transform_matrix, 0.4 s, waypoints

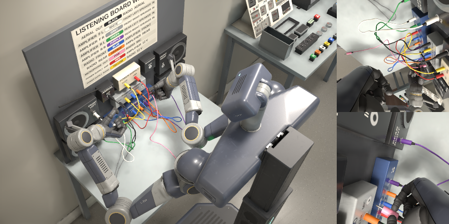R 593 -65 227, 51 77 -38, 10 -49 -86, 1, tips 18 35 106, 18 57 108, 6 45 62, -10 43 56, -22 42 51. L 476 190 412, 22 -97 13, 10 15 98, 12, tips 18 -28 106, 17 -67 108, 6 -44 74, -10 -40 66, -21 -39 59. Base. Camera -272 718 1571, 42 -45 -79, -71 -70 2
right matrix: 0.856 0.098 0.508 0.593 -0.401 -0.494 0.771 -0.065 0.327 -0.864 -0.384 0.227; gripper: 0.001; thumb: 0.018 0.035 0.106; index: 0.018 0.057 0.108; middle: 0.006 0.045 0.062; ring: -0.010 0.043 0.056; little: -0.022 0.042 0.051
left matrix: 0.971 0.100 0.218 0.476 0.202 0.151 -0.968 0.190 -0.129 0.984 0.126 0.412; gripper: 0.012; thumb: 0.018 -0.028 0.106; index: 0.017 -0.067 0.108; middle: 0.006 -0.044 0.074; ring: -0.010 -0.040 0.066; little: -0.021 -0.039 0.059
base: 0.000 0.000 0.000

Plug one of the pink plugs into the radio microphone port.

right matrix: 0.855 0.093 0.510 0.594 -0.404 -0.497 0.768 -0.064 0.325 -0.863 -0.388 0.226; gripper: 0.000; thumb: 0.019 0.042 0.103; index: 0.020 0.049 0.103; ring: -0.010 0.044 0.055; little: -0.022 0.042 0.050
left matrix: 0.971 0.094 0.221 0.477 0.207 0.143 -0.968 0.190 -0.123 0.985 0.120 0.412; gripper: 0.013; thumb: 0.017 -0.028 0.107; middle: 0.006 -0.043 0.074; ring: -0.010 -0.040 0.067
